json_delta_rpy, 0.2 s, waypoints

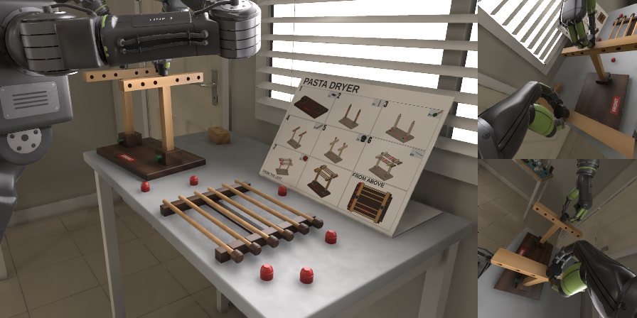R 393 -77 296, 0 -1 -100, 28 96 -1, 25, tips 14 27 123, 23 68 125, 6 67 124, -10 40 59, -21 40 53. L 422 150 298, 0 1 -100, -69 73 1, 25, tips 15 -28 124, 24 -68 125, 7 -67 125, -10 -40 59, -21 -40 54. Base. Camera -297 -926 401, 72 61 -33, 65 -76 0

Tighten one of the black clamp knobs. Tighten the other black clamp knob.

{"right": {"position": {"x": 0.5, "y": -0.3, "z": 1.0}, "rotation": {"roll": 0.4, "pitch": -0.3, "yaw": -23.5}, "grip": 0.10, "thumb": {"thumb_x": 4.0, "thumb_y": 28.3, "thumb_z": -10.2}, "index": {"index_x": -2.3, "index_y": -16.5, "index_z": -5.0}, "middle": {"middle_x": -0.3, "middle_y": -14.0, "middle_z": -5.3}, "ring": {"ring_x": -0.1, "ring_y": 0.8, "ring_z": -1.2}, "little": {"little_x": 0.0, "little_y": 1.0, "little_z": -2.0}}, "left": {"position": {"x": -0.1, "y": 0.3, "z": 0.0}, "rotation": {"roll": -0.3, "pitch": -0.3, "yaw": -23.5}, "grip": 0.10, "thumb": {"thumb_x": 3.0, "thumb_y": -26.0, "thumb_z": -9.0}, "index": {"index_x": -3.0, "index_y": 14.0, "index_z": -4.0}, "middle": {"middle_x": -0.9, "middle_y": 13.9, "middle_z": -5.0}, "ring": {"ring_x": 0.0, "ring_y": -1.0, "ring_z": -2.0}, "little": {"little_x": 0.0, "little_y": -1.0, "little_z": -2.0}}, "base": {"forward": 0.0, "left": 0.1, "turn_left": 0.0}}
